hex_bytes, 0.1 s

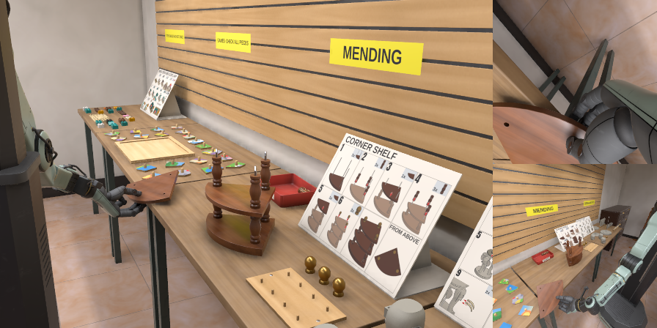R -368 568 1528, 72 -6 69, 4 100 4, 13, tips 20 53 144, 32 92 150, 9 77 153, -13 51 68. Base. Camera 576, 0 29 96, 100 0 0

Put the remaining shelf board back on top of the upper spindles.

800800800800800800FF4800800800800800800800800800800800800800800800
